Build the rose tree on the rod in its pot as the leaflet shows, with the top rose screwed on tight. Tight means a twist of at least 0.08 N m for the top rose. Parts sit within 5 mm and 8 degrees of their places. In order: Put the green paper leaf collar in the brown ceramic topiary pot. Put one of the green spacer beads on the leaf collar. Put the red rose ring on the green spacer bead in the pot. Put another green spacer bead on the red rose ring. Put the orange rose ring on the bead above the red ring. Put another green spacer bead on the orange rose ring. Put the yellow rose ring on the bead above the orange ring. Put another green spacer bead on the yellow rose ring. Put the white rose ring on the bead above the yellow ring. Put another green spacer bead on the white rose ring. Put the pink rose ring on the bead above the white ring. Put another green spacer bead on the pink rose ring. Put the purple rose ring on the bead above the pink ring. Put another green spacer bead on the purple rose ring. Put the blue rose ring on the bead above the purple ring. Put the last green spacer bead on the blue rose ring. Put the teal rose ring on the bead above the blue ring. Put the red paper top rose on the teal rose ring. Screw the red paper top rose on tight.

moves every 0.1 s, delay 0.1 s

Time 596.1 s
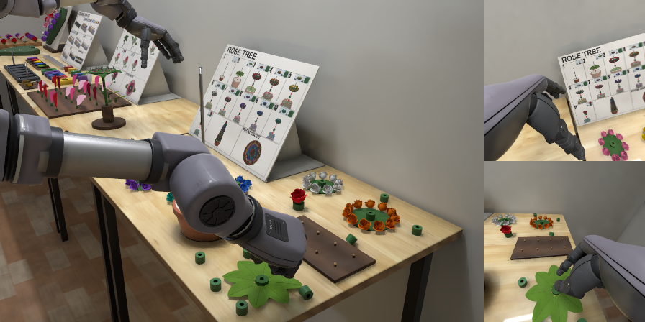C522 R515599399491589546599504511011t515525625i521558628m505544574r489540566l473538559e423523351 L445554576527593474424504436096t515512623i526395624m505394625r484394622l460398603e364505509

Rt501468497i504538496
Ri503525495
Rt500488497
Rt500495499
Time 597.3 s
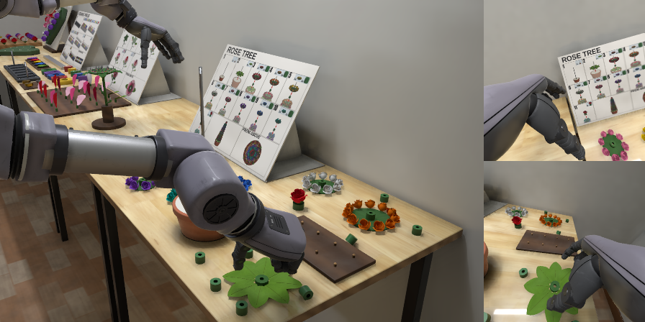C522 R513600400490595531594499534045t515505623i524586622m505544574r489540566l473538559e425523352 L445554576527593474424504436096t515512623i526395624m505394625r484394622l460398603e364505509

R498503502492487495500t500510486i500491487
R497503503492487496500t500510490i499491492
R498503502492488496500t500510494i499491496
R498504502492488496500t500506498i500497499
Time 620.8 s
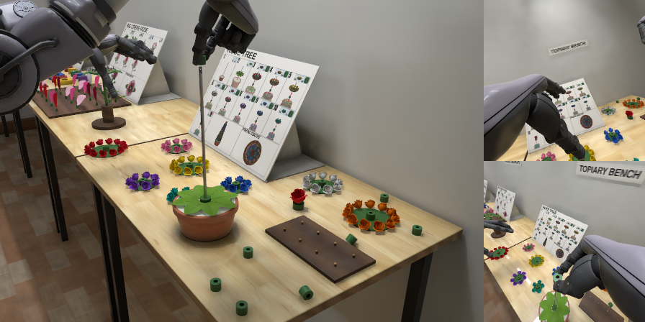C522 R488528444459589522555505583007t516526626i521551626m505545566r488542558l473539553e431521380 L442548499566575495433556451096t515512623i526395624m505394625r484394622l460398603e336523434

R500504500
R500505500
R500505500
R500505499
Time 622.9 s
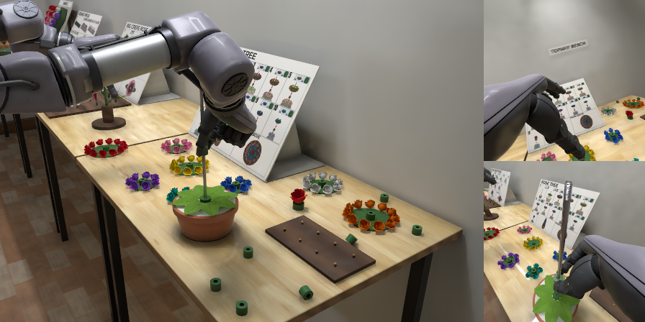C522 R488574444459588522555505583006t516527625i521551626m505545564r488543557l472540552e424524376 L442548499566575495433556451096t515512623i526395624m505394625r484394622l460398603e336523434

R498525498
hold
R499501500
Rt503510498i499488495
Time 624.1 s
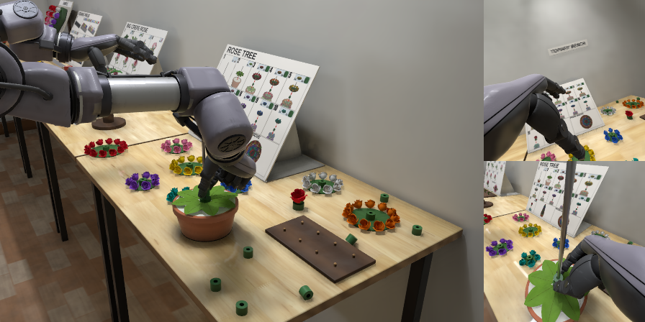C522 R488591444459588521555506583007t516526626i521551626m505545565r488542558l472540552e427522379 L442548498566575495433556451096t515512623i526395624m505394625r484394622l460398603e336523434

Rt504518495i499489495
Rt503514497i499491496
Rt501505499i500497499m500500501r500499501
Rt500499500i500501500l500500501
hold
Rt500499500i500501500
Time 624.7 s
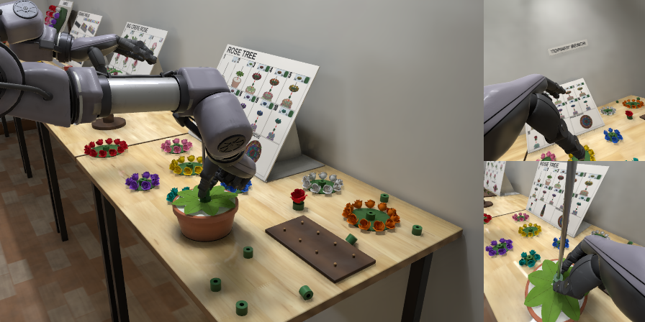C522 R488591444459589521555506583009t515524626i521552626m505545564r488542557l472540552e427522379 L442548499566575495433556451096t515512623i526395624m505394625r484394622l460398603e336523434

R500500501i500502500
Rt501499499i501503500
Rt501497499i501509500m500499503r500499503l500499502
Rt500495498i501514500m500499506r500499505l500499504
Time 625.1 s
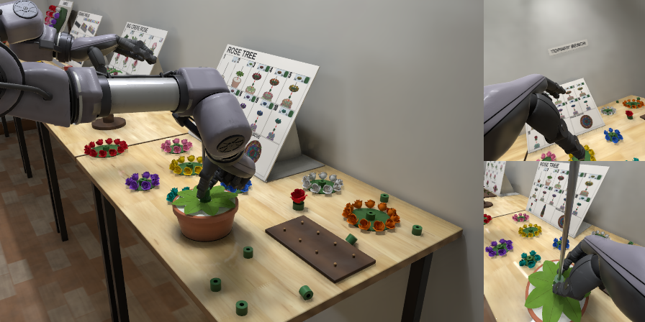C522 R488591445459589522555505583013t516522625i521554625m505545565r488542557l472540552e427522379 L442548499566575495433556451096t515512623i526395624m505394625r484394622l460398603e336523434

Rt499493499i501515500m500500506r500499506l500499505
Rt499497500m500500506r500499505l500499504
Rt499501500l500499503
Rt500504500m500500503r500500502l500499502
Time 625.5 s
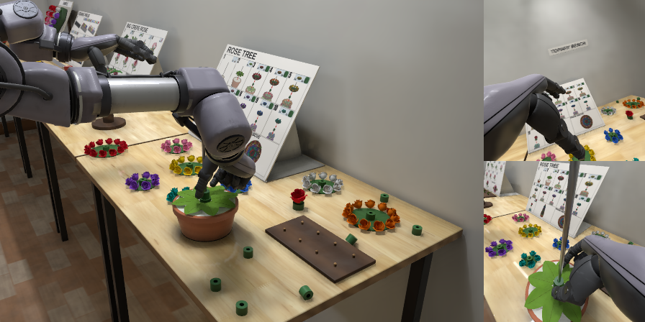C522 R488591445459589522555505583024t515518624i523570625m505544573r489540565l473538558e427522379 L442548499566575495433556451096t515512623i526395624m505394625r484394622l460398603e336523434

Rt500504500
Rt500503500r500500501l500500501
Rt500503500
hold
hold
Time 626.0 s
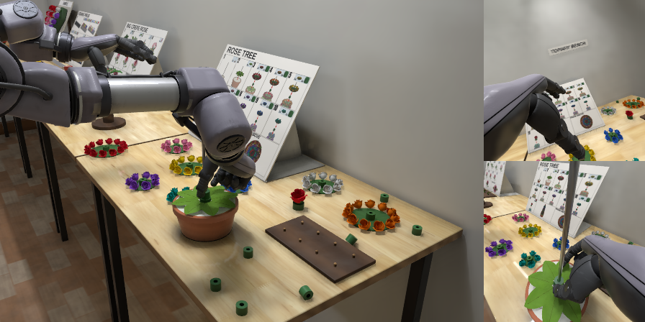C522 R488591445459589522555505583021t515522624i523570625m505544574r489540566l473538559e427522379 L442548499566575495433556451096t515512623i526395624m505394625r484394622l460398603e336523434

R502499499
R511497497
R521494493
R523491488
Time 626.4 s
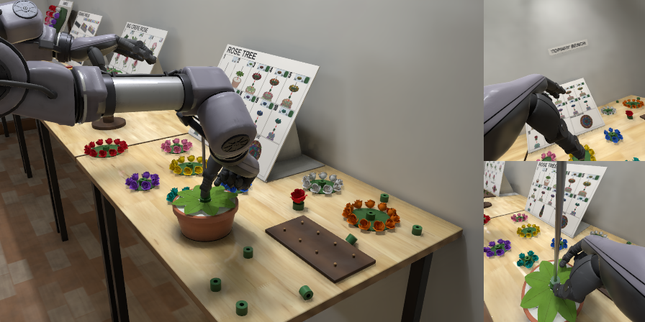C522 R493589443459588522555505583020t515522624i523570625m505544574r489540566l473538559e431521379 L442548499566575495433556451096t515512623i526395624m505394625r484394622l460398603e336523434

R516490482500501500500
R500488473500503500500
R485488465500504500500
R474492465500504500500
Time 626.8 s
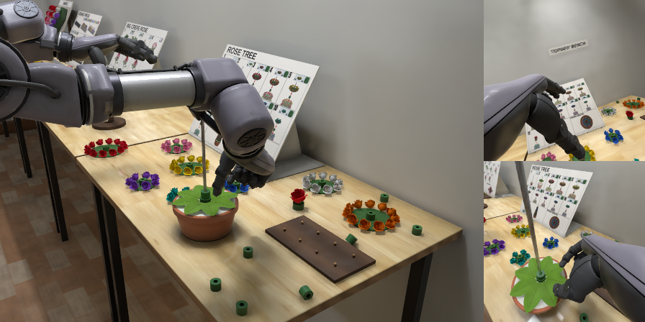C522 R493584430460589523559505581020t515522624i523570625m505544574r489540566l473538559e429523368 L442548499566575495433556451096t515512623i526395624m505394625r484394622l460398603e336523434

R468496471500505500500
R464500477501506501500
R460502478501506501500
R459502479500506500500
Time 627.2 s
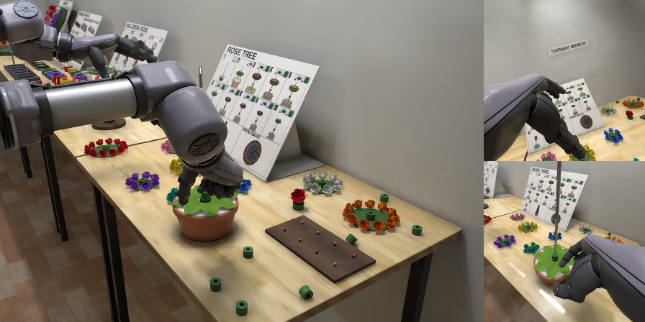C522 R476584420463589527566505575020t515522624i523570625m505544574r489540566l473538559e411525352 L442548499566575495433556451096t515512623i526395624m505394625r484394622l460398603e336523434

R462501481500505500500
R477500489500503501500
hold
R501500501
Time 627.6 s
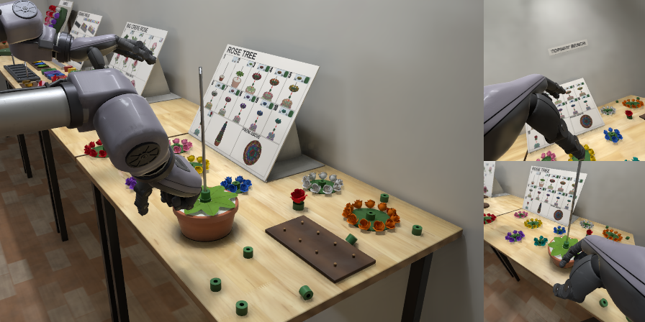C522 R468584415463589528569505572020t515522624i523570625m505544574r489540566l473538559e400524346 L442548499566575495433556451096t515512623i526395624m505394625r484394622l460398603e336523434

hold
hold
hold
B500502500
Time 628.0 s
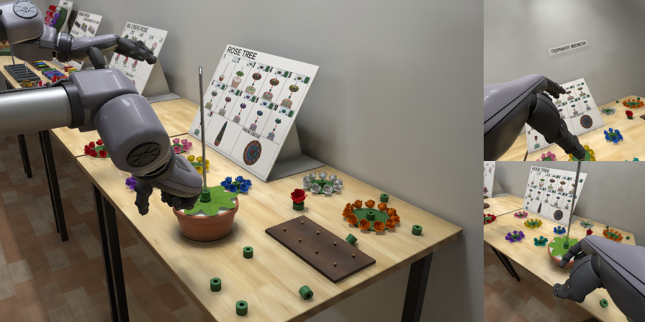C522 R468584416463589528569505572020t515522624i523570625m505544574r489540566l473538560e400524346 L442548499566575495433556451096t515512623i526395624m505394625r484394622l460398603e336523434

B500508500
B500516500
B500525500
B500533500
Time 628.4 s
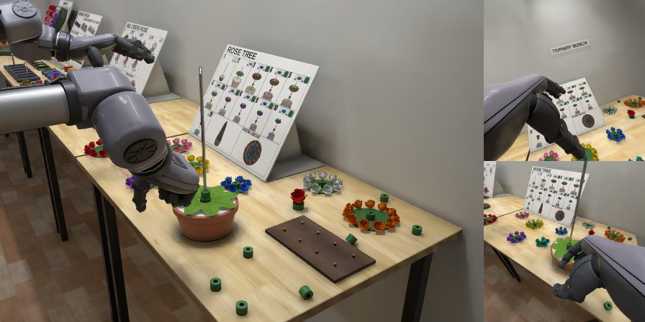C522 R464584422463589528569505572020t515522624i523570625m505544574r489540566l473538559e397524351 L437548505566575495433556451096t515512623i526395624m505394625r484394622l460398603e332523439

B500540500
B500547501
B500552501
B500558500
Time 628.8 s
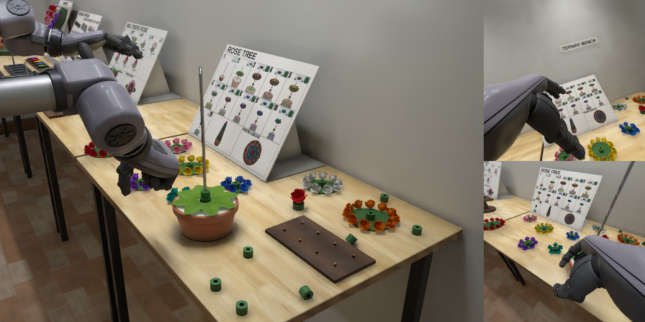C522 R454584437463589528569505573020t515522624i523570625m505544574r489540566l473538560e385524368 L427548520566575495433556451096t515512623i526395624m505394625r484394622l460398603e321523455

B500563500
B500566501
B500567501
B500569500
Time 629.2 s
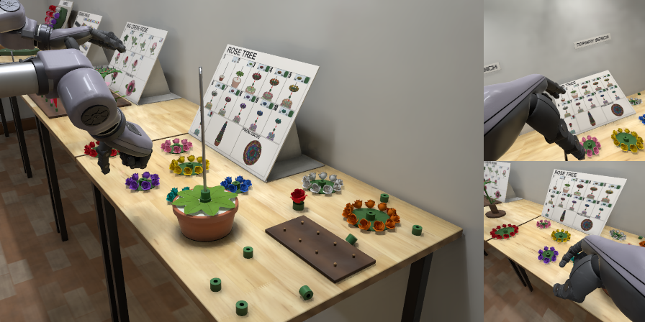C522 R437584461463589528568505573020t515522624i523570625m505544574r489540566l473538560e369524392 L410548544566575495433556451096t515512623i526395624m505394625r484394622l460398603e305523479

B500570500
B500567501
B500565501
B500564500
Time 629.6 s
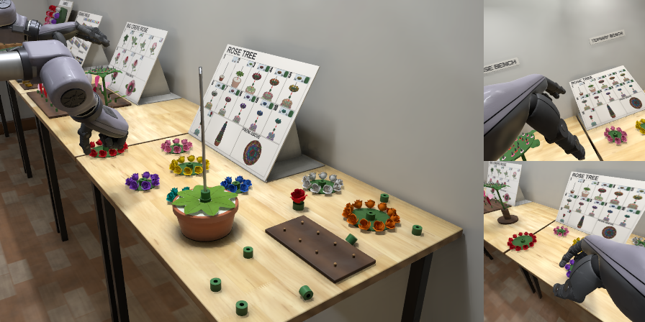C522 R420584486463589528568505573020t515522624i523570625m505544574r489540566l473538560e352524417 L393548569566575495433556451096t515512623i526395624m505394625r484394622l460398603e287523504

B500560500
B500554501
B500549501
B500543500
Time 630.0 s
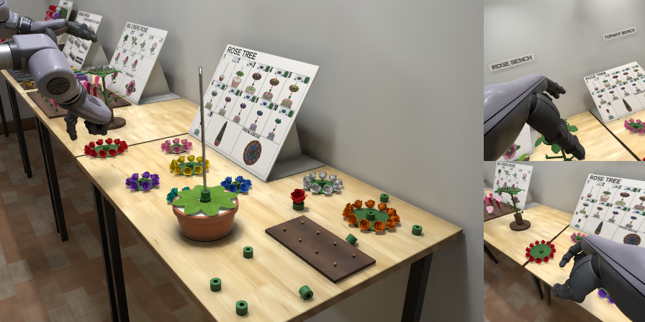C522 R406584507463589528568505573020t515522624i523570625m505544574r489540566l473538560e338524437 L379548590566575495433556451096t515512623i526395624m505394625r484394622l460398603e273523524

B500535500
B500528500
B500520500
B500511500
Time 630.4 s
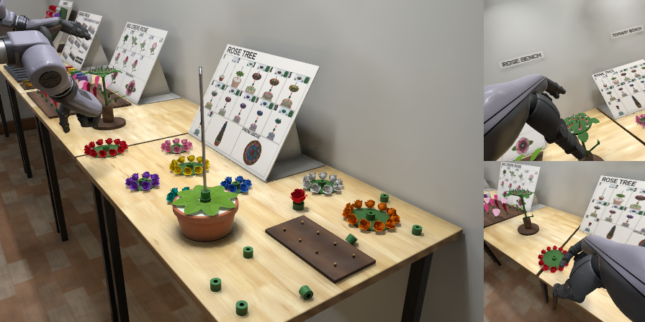C522 R398584519463588528568505573020t515522624i523570625m505544574r489540566l473538560e331524448 L371548602566575495433556451096t515512623i526395624m505394625r484394622l460398603e266523535

hold
hold
hold
hold
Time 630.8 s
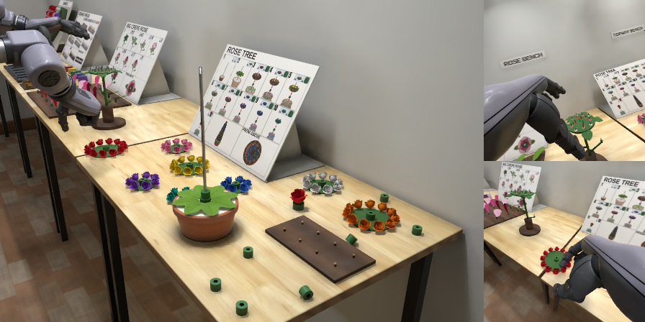C522 R398584518463589528568505573020t515522624i523570625m505544574r489540566l473538560e330524448 L371548601566575495433556451096t515512623i526395624m505394625r484394622l460398603e265523536

hold
hold
R506510516499500498500
R513519532498500497500t500503500i500497500
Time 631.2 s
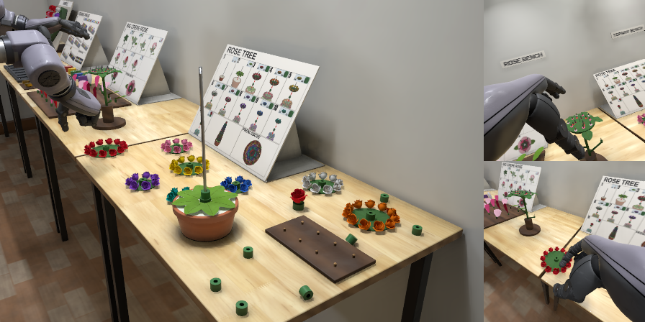C522 R399586520464589527568505573020t515522624i523570625m505544574r489540566l473538559e331525452 L371548601566575495433556451096t515512623i526395624m505394625r484394622l460398603e265523536

R516521540498500496500t500506499i499494499m500500499r500500499l500500499
R515520537497500496500t500500501i500499500m500499500r500500501l500499500
R513521535497501496500t500501500i500499500r500500501l500499500
R511521532498501496500t501509498i500491498m500500499r500500499l500500499
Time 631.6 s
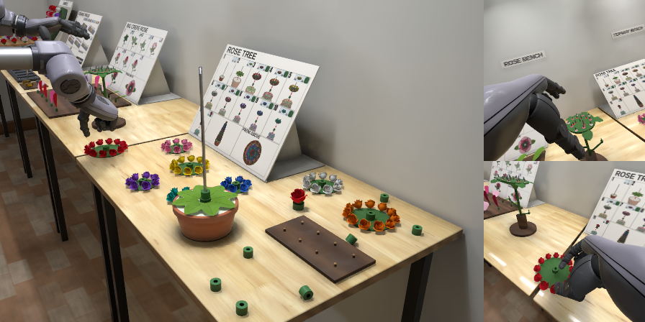C522 R406595537469592525569504572016t515524625i522567625m505543574r489540566l473537559e336526472 L371548601566575495433556451096t515512623i526395624m505394625r484394622l460398603e265523536

R508521521499500497500t500501500i500500501m500501500r500500499l500501500
R505520510
R502518503m500500501r500500501l500500501
R500514502i500502500
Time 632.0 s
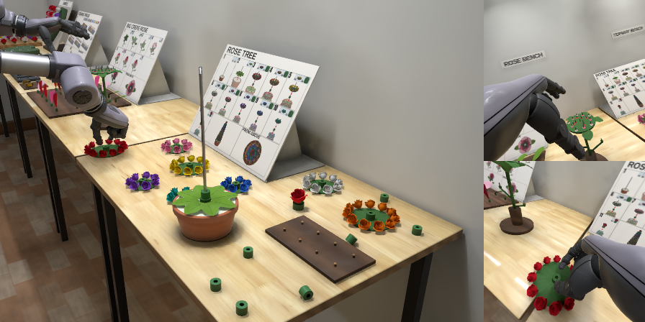C522 R408604544471593524569503573014t515526624i522567626m505544574r489540566l473538559e342525479 L371548601566575495433556451096t515512623i526395624m505394625r484394622l460398603e265523536

R499511501
R499510501
hold
hold
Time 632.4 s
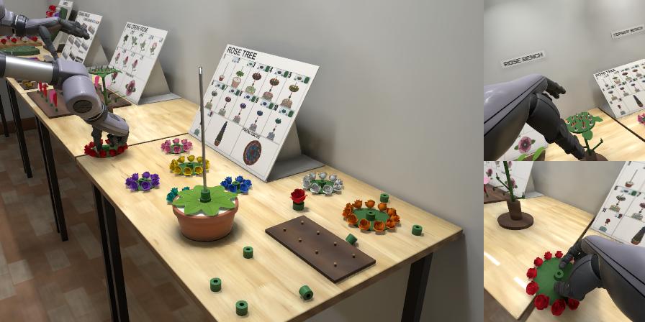C522 R408608544471593524569503572015t515526624i522568626m505544574r489540566l473538560e344525481 L371548601566575495433556451096t515512623i526395624m505394625r484394622l460398603e265523536

hold
hold
R500501501
R499501502
R499500502
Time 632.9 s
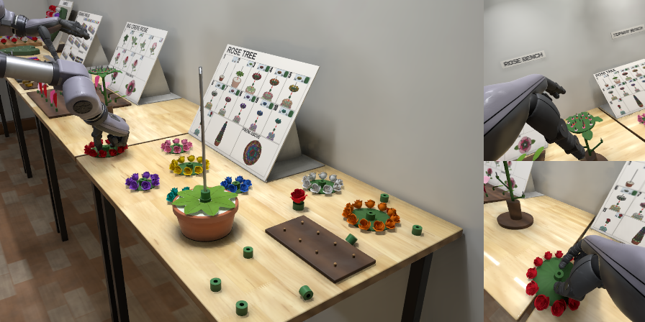C522 R408608545471593524569503572015t515526624i522568626m505544574r489540566l473538560e344525481 L371548601566575495433556451096t515512623i526395624m505394625r484394622l460398603e265523536

hold
hold
Rt500503500i500498500
Rt500506500i499494500
hold
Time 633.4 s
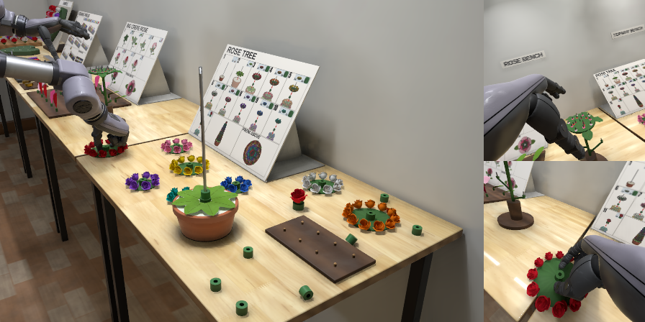C522 R408608545471593524569503572011t515528625i522565626m505544574r489540566l473538560e343525481 L371548601566575495433556451096t515512623i526395624m505394625r484394622l460398603e265523536

Rt500505500i499494500
Rt500505500i499494500
Rt500505500i500496500
Rt500504499i499495498r500500499
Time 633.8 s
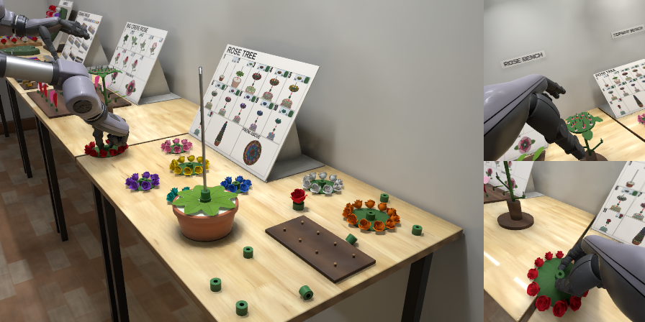C522 R408608545471593524569503572005t515532625i522561627m505544574r489540566l473538560e343525481 L371548601566575495433556451096t515512623i526395624m505394625r484394622l460398603e265523536

Rt501508497i500492496m500500498r500500498l500500498
Rt501512496i499488495m500500497r500500497
Rm500500497r500500497l500500497
Rm500500497r500500497
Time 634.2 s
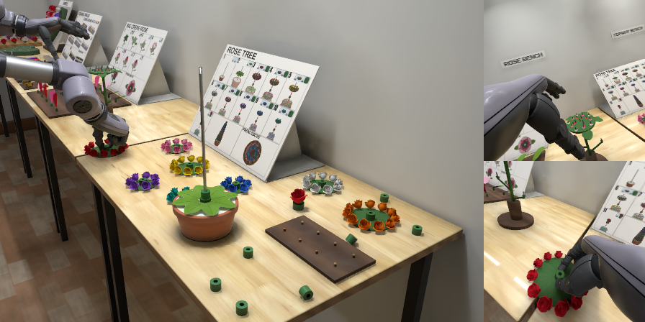C522 R408608545471593524569503572004t515533624i522559625m505544572r489540563l473538557e343525481 L371548601566575495433556451096t515512623i526395624m505394625r484394622l460398603e265523536

Rm500500497r500500497l500500498
Rm500500497r500500497l500500498
hold
Rm500500497r500501497l500500498
hold
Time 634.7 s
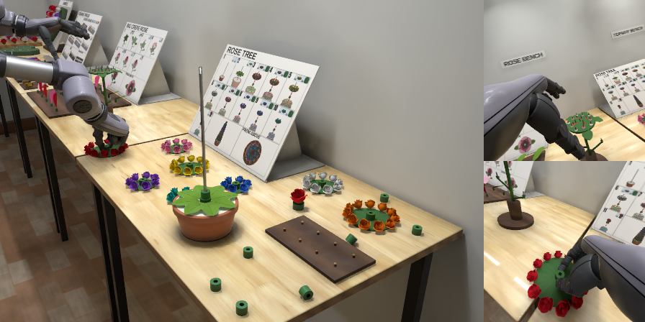C522 R408608545471593524569503572004t514533624i522559625m505544568r489540560l473538555e343525481 L371548601566575495433556451096t515512623i526395624m505394625r484394622l460398603e265523536

Rm500500497r500501498l500501498
hold
Rm500501497r500501498l500501498
hold
hold
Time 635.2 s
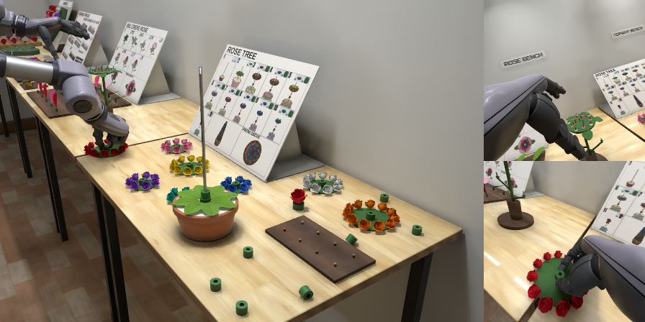C522 R408608545471593524569503572004t514533624i522559625m505544564r488542556l473539552e343525481 L371548601566575495433556451096t515512623i526395624m505394625r484394622l460398603e265523536

R500497500t502511496r500501500l500501499
R500494500
R500491501
R500488501
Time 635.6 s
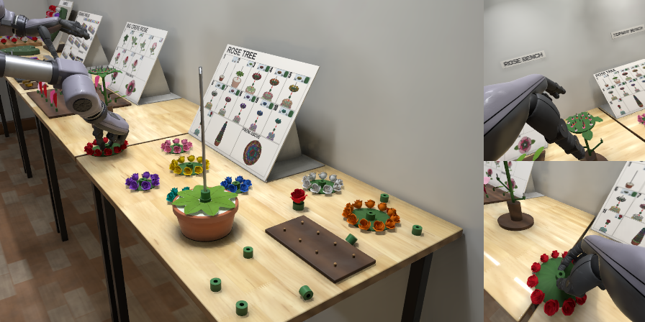C522 R408606545471593524569503572003t513534624i522559625m505545563r488543556l472540551e342525481 L371548601566575495433556451096t515512623i526395624m505394625r484394622l460398603e265523536

R501485500t504510497i499489496l500501500
R501484499
R501490499
R500497500
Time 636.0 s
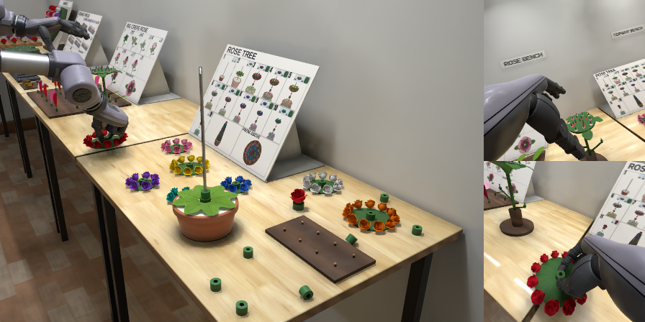C522 R408600545471593524569503572003t514534623i522559625m505545563r488543556l472540551e340526480 L371548601566575495433556451096t515512623i526395624m505394625r484394622l460398603e265523536

hold
hold
R502486501 L501500499500501500500
R503470502 L501500498500502500500
R505462502500499500500 L501500498500503500500
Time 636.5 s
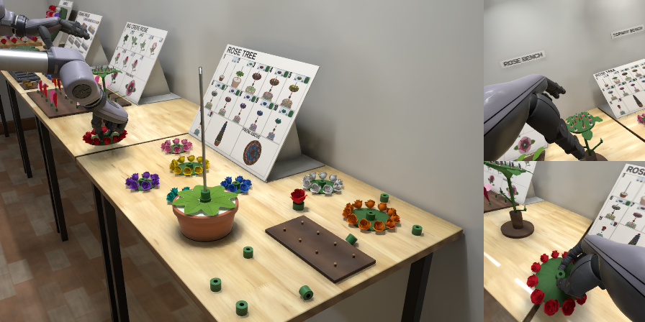C522 R408596545471593524569503572003t514534623i522559625m505545563r488543556l472541551e338526479 L371548601566575495433556452096t515512623i526395624m505394625r484394622l460398603e265523536

R506458502500498500500 L501500498500503500500
R507455501500497500500 L502500498500502500500
R505456500500497501500 L502500497500502500500
R504457499500496501500 L501500497500503500500
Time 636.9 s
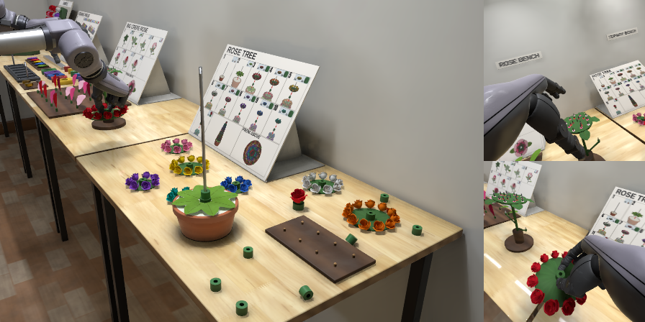C522 R411574545470593523566503575003t514534623i522559625m505545563r488543556l472541551e338526479 L372548600566575492431556455096t515512623i526395624m505394625r484394622l460398603e265523537

R505455498500496500500t505510497 L500500499500503500500
R506456499500497500500 L501500500500502500500
R506455499500496501500 L501500499500502500500
R507456499500496501500 L501500498500503500500
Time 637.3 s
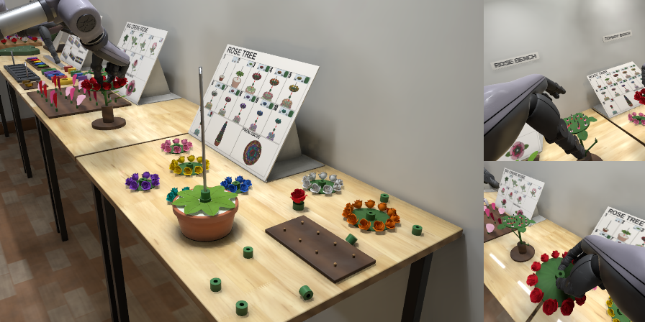C522 R413557545470593521563503578003t515534624i522559625m505545563r488543556l472541551e343525480 L372548599566575490429556457096t515512623i526395624m505394625r484394622l460398603e265524539

R507456499500496501500 L501500498500503500500
R506454499500496501500 L501500498500503500500
R505454499500496500500 L501500498
R504455500500497500500 L501500498500502500500
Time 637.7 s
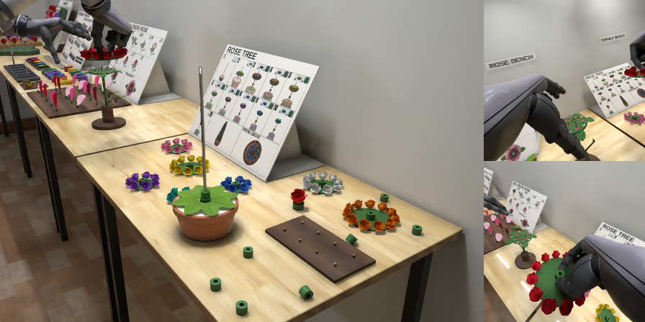C522 R415537544468593519558503581003t516534624i522559625m505545563r488543556l472541551e352523482 L372548598565575487428556460096t515512623i526395624m505394625r484394622l460398603e264524541

R504458501500497501500 L500500498500503500500
R503475501t502510497
R501492501
hold
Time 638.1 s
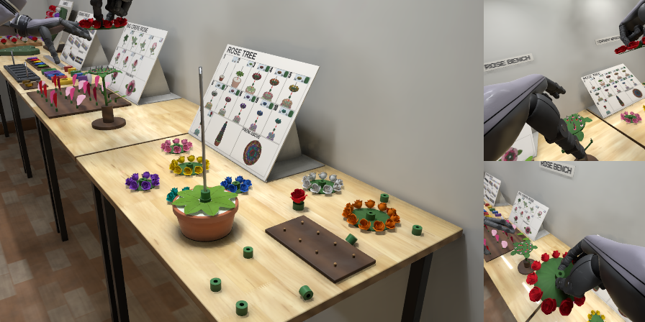C522 R417523544468593518556503583003t515534624i522559625m505545563r488543556l472541551e358521485 L373548598565575485427556462096t515512623i526395624m505394625r484394622l460398603e264525542

hold
B500499500
B500495500
B500488500
